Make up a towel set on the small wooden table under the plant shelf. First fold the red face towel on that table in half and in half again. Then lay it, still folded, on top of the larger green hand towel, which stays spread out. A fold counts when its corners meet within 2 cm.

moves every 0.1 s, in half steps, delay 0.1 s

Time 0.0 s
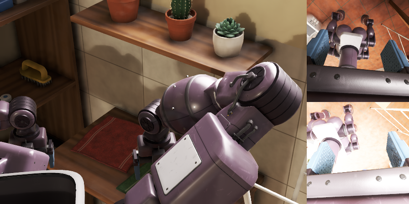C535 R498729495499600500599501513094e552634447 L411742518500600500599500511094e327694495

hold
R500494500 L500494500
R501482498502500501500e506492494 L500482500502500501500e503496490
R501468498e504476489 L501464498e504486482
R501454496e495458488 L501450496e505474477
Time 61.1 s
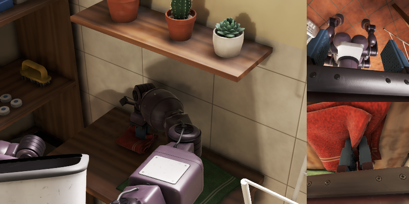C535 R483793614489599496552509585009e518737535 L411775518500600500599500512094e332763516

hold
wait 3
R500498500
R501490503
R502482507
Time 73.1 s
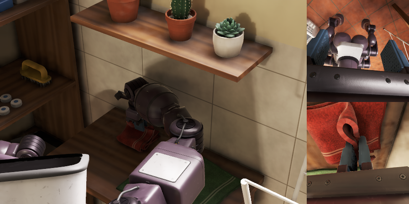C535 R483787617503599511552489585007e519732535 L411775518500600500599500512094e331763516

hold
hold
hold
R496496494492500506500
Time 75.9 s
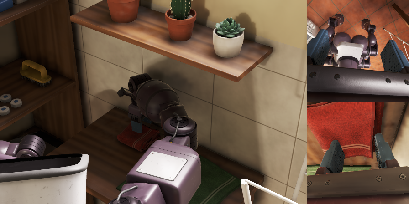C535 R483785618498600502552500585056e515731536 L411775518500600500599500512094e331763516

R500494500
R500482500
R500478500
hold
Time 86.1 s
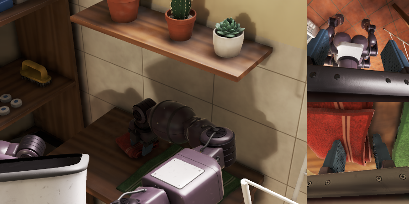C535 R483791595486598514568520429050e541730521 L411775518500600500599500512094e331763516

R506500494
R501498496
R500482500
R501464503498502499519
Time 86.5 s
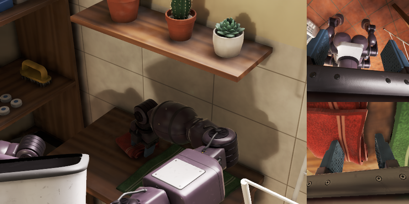C535 R484791594487598515568520429057e542729520 L411775518500600500599500512094e331763516

R501446511494502494500
R498442518487500487500
R497452522483500486500
R498468518485500487500
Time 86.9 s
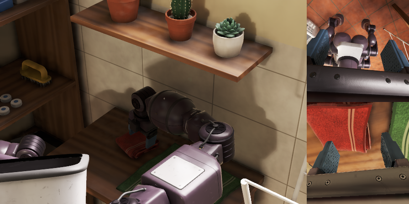C535 R484780596492599509568512428076e540726522 L411775518500600500599500512094e331763516

R501482511
R498492506
hold
hold
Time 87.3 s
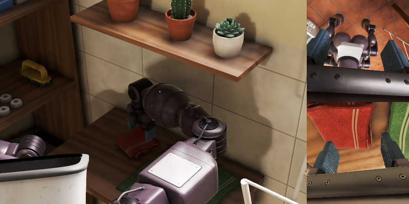C535 R484777598496600504569505428076e535725526 L411775518500600500599500512094e331763516

hold
hold
R515516500497510497460
R529532501494520494460
R539544502490526493460
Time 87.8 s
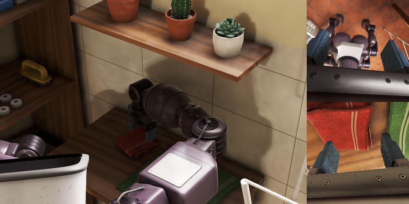C535 R485779599498600503566503425076e535725526 L411775518500600500599500512094e331763516

R537544502492526493500e497510503
R525540502495516496474e497508503
R511536499
R502532501
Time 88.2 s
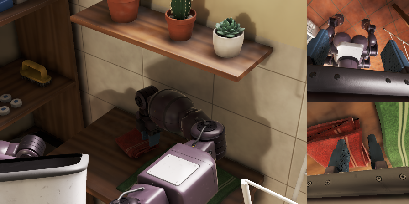C535 R492788599501600498554497416036e534728526 L411775518500600500599500512094e332763516

R500524500
R500512500
hold
hold
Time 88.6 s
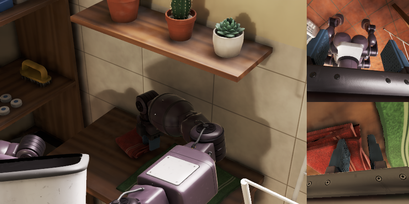C535 R492792599501600498554497416034e534730526 L411775518500600500599500512094e332763516

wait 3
R500500500500502500487
R499500502
hold
hold
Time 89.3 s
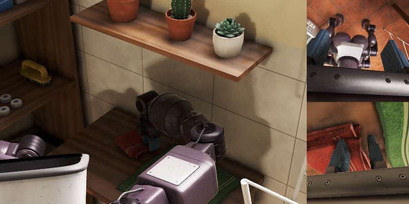C535 R492792599501600498554498416032e534730526 L411775518500600500599500512094e332763516

hold
hold
R497502501500500500490
R496502507500500500490
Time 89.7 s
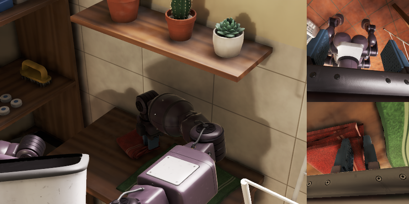C535 R492792599501600498554498416015e534730526 L411775518500600500599500512094e332763516

R493500510498500499497
R492500512
R493500510
hold
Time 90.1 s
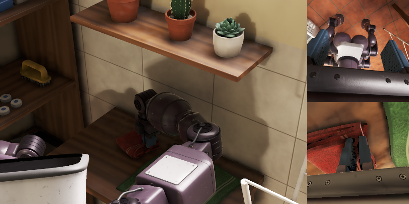C535 R490792601502600497554497416009e532731528 L411775518500600500599500512094e332763516

hold
R500502500502498501496
R500502500500500500495
R500500500500500500500
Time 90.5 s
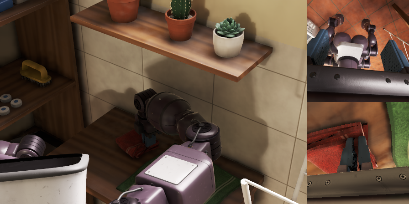C535 R490792602501600498554497416006e531731528 L411775518500600500599500512094e332763516

hold
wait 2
R500492500
R500484500
R501476503
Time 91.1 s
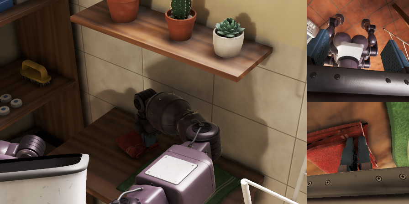C535 R490791602501600497554497416006e531731528 L411775518500600500599500512094e332763516

R503478503
R504486506
R506498506
R507510504
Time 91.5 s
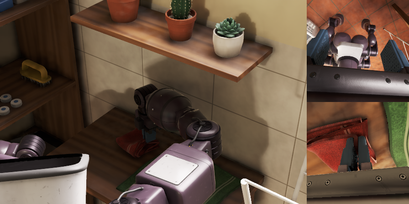C535 R490787602501600498554497416006e532729528 L411775518500600500599500512094e332763516

R506518502
R504514501
hold
hold
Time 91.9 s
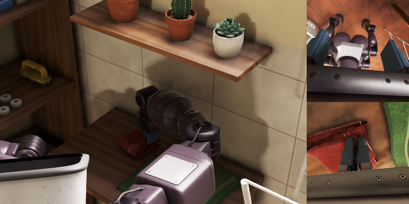C535 R492789603501600497554497416006e531730528 L411775518500600500599500512094e332763516

hold
hold
R500502500500500500506
hold
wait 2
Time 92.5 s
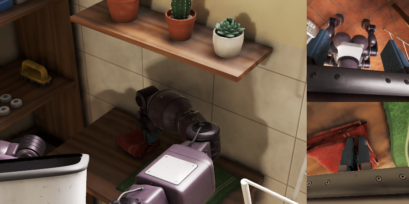C535 R492790603501600498554497416006e531730528 L411775518500600500599500512094e332763516

hold
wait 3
R500492500
R499484502
R499478504
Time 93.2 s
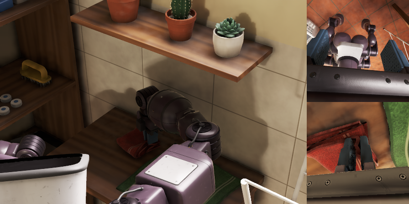C535 R492789603501600497554497416012e531730528 L411775518500600500599500512094e332763516

R497482503
R497490501
R499496502
hold
